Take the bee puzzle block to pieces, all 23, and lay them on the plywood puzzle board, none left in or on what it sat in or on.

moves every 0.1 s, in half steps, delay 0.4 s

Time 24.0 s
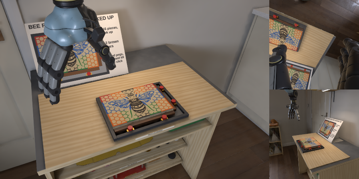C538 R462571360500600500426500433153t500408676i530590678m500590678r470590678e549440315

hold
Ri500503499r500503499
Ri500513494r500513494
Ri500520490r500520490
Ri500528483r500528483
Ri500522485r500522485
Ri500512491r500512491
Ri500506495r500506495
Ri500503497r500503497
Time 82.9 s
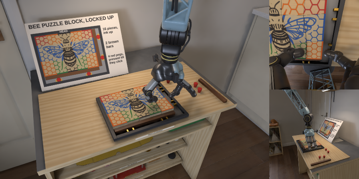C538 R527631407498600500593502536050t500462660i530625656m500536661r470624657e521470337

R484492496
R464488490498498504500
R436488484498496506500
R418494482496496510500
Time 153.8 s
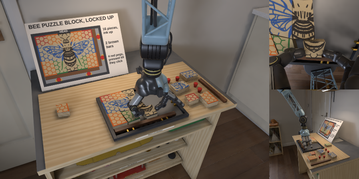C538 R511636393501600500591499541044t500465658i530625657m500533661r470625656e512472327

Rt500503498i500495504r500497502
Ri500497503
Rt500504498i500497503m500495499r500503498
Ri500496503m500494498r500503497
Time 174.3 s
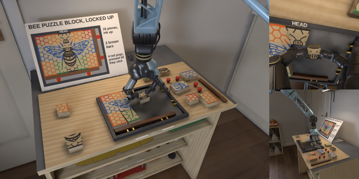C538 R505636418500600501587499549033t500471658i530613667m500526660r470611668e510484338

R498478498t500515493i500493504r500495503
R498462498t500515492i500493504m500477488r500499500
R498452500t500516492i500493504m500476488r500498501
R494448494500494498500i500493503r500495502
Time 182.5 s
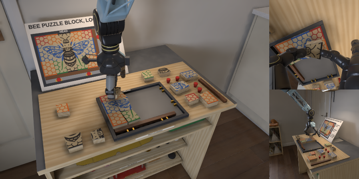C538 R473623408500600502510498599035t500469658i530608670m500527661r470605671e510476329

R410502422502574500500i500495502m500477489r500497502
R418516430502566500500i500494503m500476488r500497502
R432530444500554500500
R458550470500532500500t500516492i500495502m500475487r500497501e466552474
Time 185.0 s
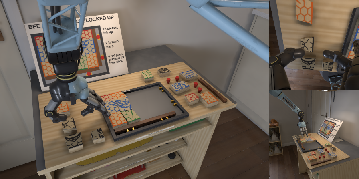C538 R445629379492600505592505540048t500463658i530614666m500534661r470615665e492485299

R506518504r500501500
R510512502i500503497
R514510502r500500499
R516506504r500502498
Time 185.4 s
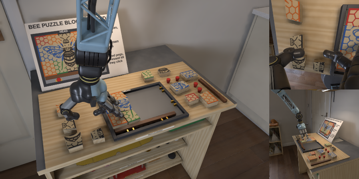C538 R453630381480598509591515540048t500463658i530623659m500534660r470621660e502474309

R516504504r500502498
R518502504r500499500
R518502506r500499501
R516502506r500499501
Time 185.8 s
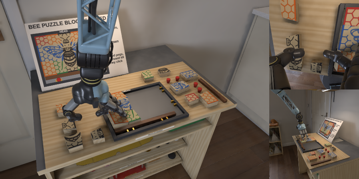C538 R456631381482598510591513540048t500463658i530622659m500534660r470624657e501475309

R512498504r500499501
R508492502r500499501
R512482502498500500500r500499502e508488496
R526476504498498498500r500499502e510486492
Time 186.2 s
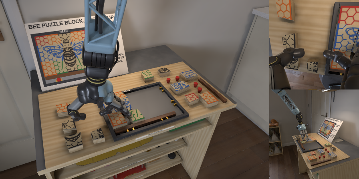C538 R459632382481598510591513540048t500463658i530622659m500534660r470627655e504473311

R554482510496492492500
R580496520494490488500
R596504524494488484500
R600504520494488484500
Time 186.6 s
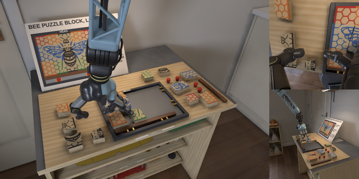C538 R462629383482598509591513540048t500463658i530622659m500534660r470626655e505472312

R600504514494488484500r500502498
R598506512494490484500
R582506512496492484500
R562504508498494488500
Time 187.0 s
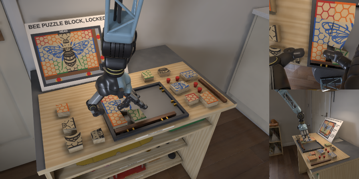C538 R478628387489599505589507546048t500463658i530622659m500534660r470623659e508470314

R532504504
R512502502
hold
Rr500503497
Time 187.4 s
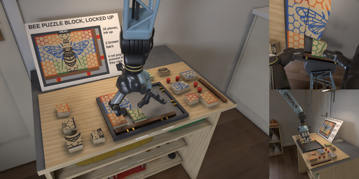C538 R496629389499600501586500552048t500463658i530622659m500534660r470623659e511469318

hold
R500508500500502500500
R500526500500508500500
R500534500500510500500
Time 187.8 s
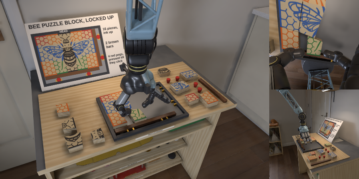C538 R499630389500600501585499552048t500463658i530622659m500534660r470623659e511469319

R500528502
R500514502
hold
hold
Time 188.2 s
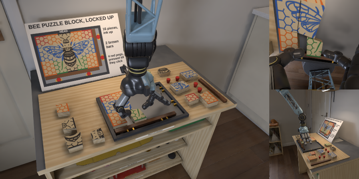C538 R499633389501600501587499549048t500463658i530622659m500534660r470622659e510471319

hold
Rt500503500i500502498m500497500r500502498
Rt500505500m500495500
hold
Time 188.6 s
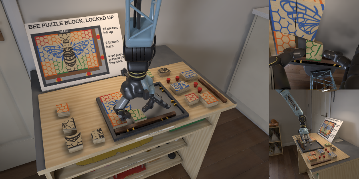C538 R498636390500600501588499548048t500463658i530622659m500534660r470622659e508473321

Ri500503497m500495500
Rt500504499m500495500
Rt500506499m500495500
Rt500503498i500503497m500495498
Rt500509496i500500499m500486493r500499500
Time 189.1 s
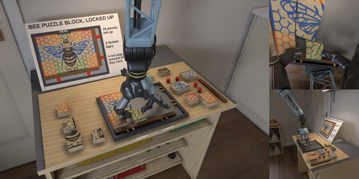C538 R498636390500600501588499548040t500467658i530621660m500530660r470621660e508473321

Rt500514493i500497503m500477488r500496503
Rt500516493i500494505m500475487r500493505
Ri500494505r500494504
Ri500493505r500497502
Rt500517492r500499500
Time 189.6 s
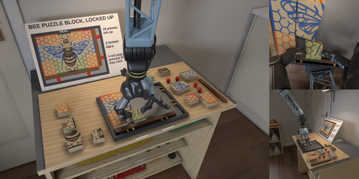C538 R498636390500600501588499548038t500468658i530618663m500529661r470619662e508473321

Ri500496503
Ri500496503
R500498500
R502488500i500499500m500474487r500505497
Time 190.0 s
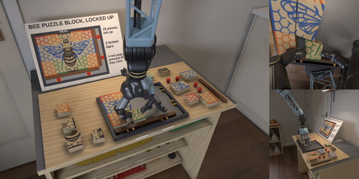C538 R498635390500600501588499548038t500468659i530611668m500529660r470606671e508473321

R502476500
R500462500
R500454502i500496502
R508450514i500493504
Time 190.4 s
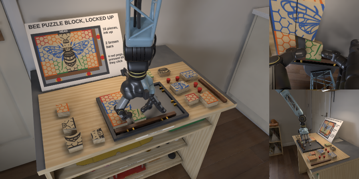C538 R498635390500600501588499548038t500468659i530607671m500529660r470603674e509473321

R518454530e510486494
R536472558i500495503e510500522
R552488580498500498500e514514550
R564498594
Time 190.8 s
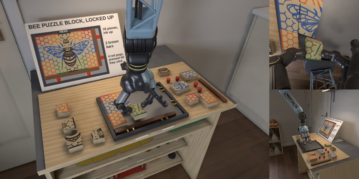C538 R499627390500600501588499548038t500468659i530605671m500529661r470608671e510469318

R566498598500500498500
R564498598
R564498600
R564500602
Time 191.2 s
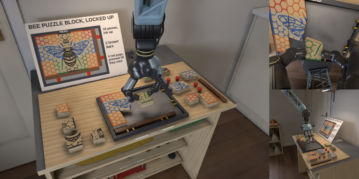C538 R507622402501600501588499548038t500468659i530599675m500529661r470608671e513468322

R562500604502500500500
R560500602
R560502600
R564500598e528542564
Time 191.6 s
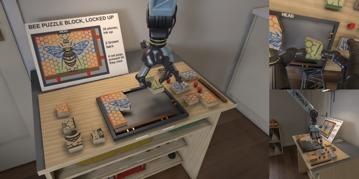C538 R519622422502600500588498548038t500468659i530599675m500529660r470608671e518473336

R568498598e530542562
R566500598502500498500e536544562
R564500596e542544564
R562502596e544548562
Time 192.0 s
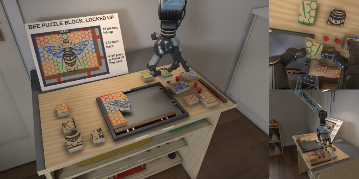C538 R531622443502600501588498548038t500468659i530599675m500529660r470608671e524480350

R560502594e544552562
R556518584
R548532568
R528550540
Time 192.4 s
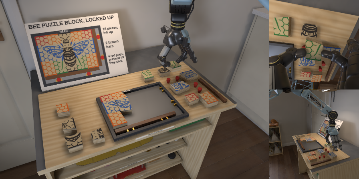C538 R544622462503600501588497548038t500468659i530599675m500529660r470608671e531490364

R510558518504500500500
R498552502
R498538498
R500518498
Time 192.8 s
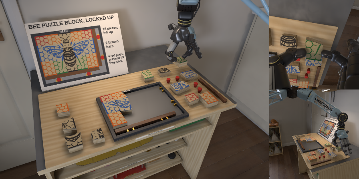C538 R555627478503600501587497548038t500468659i530599675m500529660r470608671e540501376

hold
hold
hold
Rt500513494m500480491
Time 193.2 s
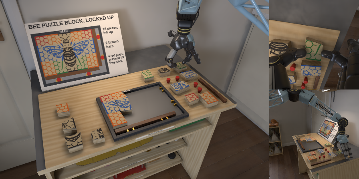C538 R555636479503600502587496548038t500468659i530599675m500529661r470608671e541508379

R500500500t500504498m500493497
Rt500499500m500500501
R500498500m500501500
R500480498t500498500
R496462494m500502499
R476458476498502500500t500496500i500506497m500504500r500504497
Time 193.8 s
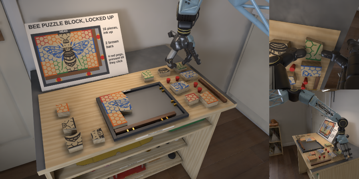C538 R555636479503600502587496548038t500468659i530599675m500529661r470608671e541508379

R452468454496502500500t500494502i500514491m500506502r500508495
R432482434494502502500t500496502i500518488r500506496
R422488424494502502500i500516488m500503501r500511491e450464450
R418498422494502502500t500499500i500513490r500510492e448472450
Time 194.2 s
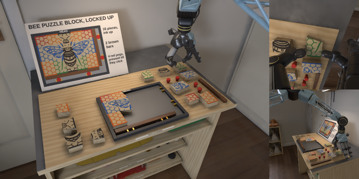C538 R555632479503600502588496548041t500466659i530599675m500530661r470608670e541505378

R414502424494502502500r500509492e450478450
R412500422494502502500i500505496r500506495
R414494420494502502500
R414496420494502502500
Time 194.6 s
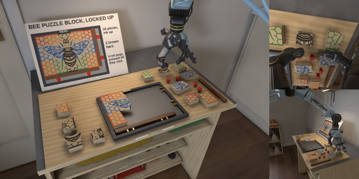C538 R541628465502600499588499547050t500462660i530618663m500535662r470617664e533497370

R416498424494502502500
R414502424492502502500
R410502422492500502500
R412502422494500502500e460492452
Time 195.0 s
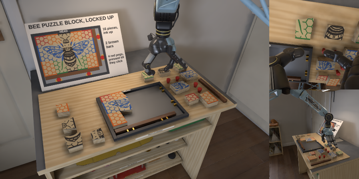C538 R524628449500600496589502545051t500462660i530625657m500536662r470625657e524492359

R416504424494502502500e462492452
R418502424494502502500e466492454
R418500424494502504500e470492456
R416498422494502504500e472492454
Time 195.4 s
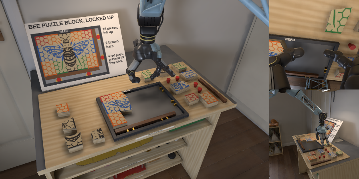C538 R506628433499600492589505544051t500462660i530625657m500536662r470625657e517488350

R416498422494502502500
R414498424494502502500
R414498426494502502500
R418500424494502504500
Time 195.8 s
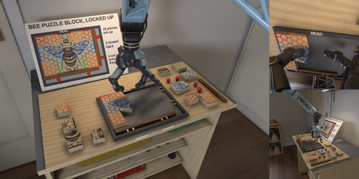C538 R490629418497599488590508543051t500462660i530625657m500536662r470625657e510486340

R420502424494500504500
R422500422494500504500
R424498426e476502456
R436500438496502502500e478504462
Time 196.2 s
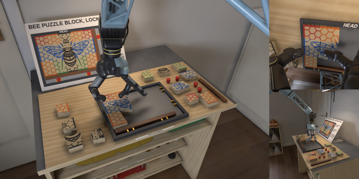C538 R473628402496599485591510541051t500462660i530625657m500536662r470625657e504485330

R452506456496502502500
R476518478
R494524492
R506518500
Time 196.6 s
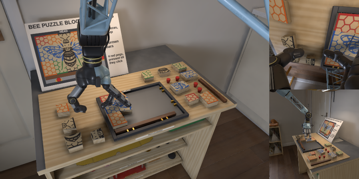C538 R457628387494598482591513540051t500462660i530625657m500536662r470625657e500485322

R510510504i500502498
R514506506
R516504506
R518502506
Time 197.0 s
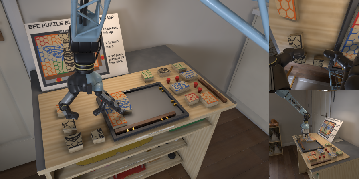C538 R453631382494598481591514539051t500462660i530626655m500536662r470625657e497487319

R520502506i500499501
R522502506
R522500506
R516498504i500498501
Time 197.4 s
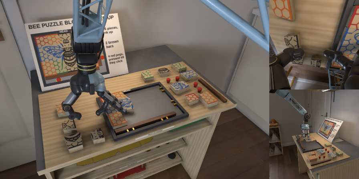C538 R455632383494598481591513539051t500462660i530628654m500536662r470625657e497487319

R510492504
R512484506500502502500
R526478514502502500500i500499500
R552482528506506498500i500503497
